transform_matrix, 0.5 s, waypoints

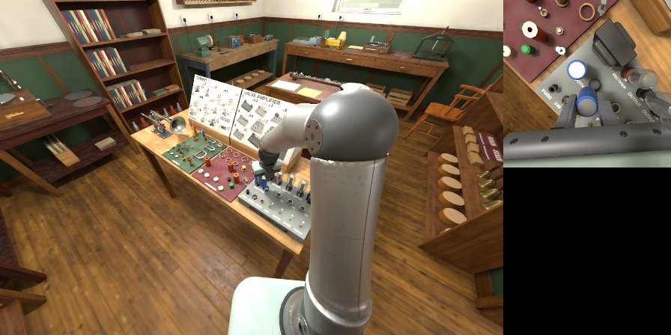R 500 140 144, 14 5 -99, 37 -93 0, 30. Head 5 46. Camera 13 157 718, 70 6 -72, 8 -100 0
matrix: 0.920 0.367 0.138 0.500 0.363 -0.930 0.049 0.140 0.147 0.005 -0.989 0.144; gripper: 0.030
head: 0.079 0.799

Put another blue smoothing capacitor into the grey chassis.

matrix: 0.918 0.372 0.138 0.513 0.368 -0.928 0.052 0.127 0.147 0.003 -0.989 0.127; gripper: 0.022
head: 0.077 0.799
